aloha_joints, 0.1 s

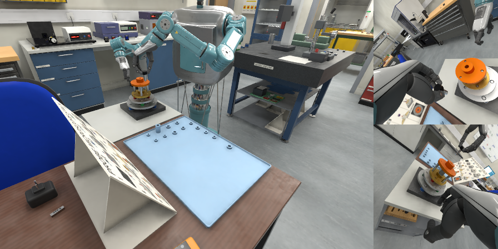R joints 26 43 -11 110 70 -82 -32, 461 -260 114, 0 0 -100, 53 85 0, 30, tips 16 16 107, 16 78 108, 6 44 74. L joints 74 15 -48 90 54 -85 9, 569 20 252, 0 1 -100, -69 73 0, 15, tips 15 -32 124, 24 -61 125, 6 -63 125. Torso joints 267. Base. Camera 1172 682 514, -70 -48 -53, -58 81 3
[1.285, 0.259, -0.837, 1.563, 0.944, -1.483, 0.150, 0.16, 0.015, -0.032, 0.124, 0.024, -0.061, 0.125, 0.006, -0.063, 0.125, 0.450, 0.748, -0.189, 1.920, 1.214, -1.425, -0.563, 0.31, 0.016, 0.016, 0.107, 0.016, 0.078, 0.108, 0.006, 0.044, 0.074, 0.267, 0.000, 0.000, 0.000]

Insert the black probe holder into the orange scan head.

[1.294, 0.195, -0.861, 1.581, 0.930, -1.495, 0.186, 0.01, 0.017, -0.049, 0.119, 0.023, -0.052, 0.123, 0.006, -0.055, 0.122, 0.449, 0.748, -0.189, 1.919, 1.215, -1.425, -0.564, 0.31, 0.016, 0.016, 0.107, 0.016, 0.078, 0.108, 0.006, 0.044, 0.074, 0.267, 0.000, 0.000, 0.000]
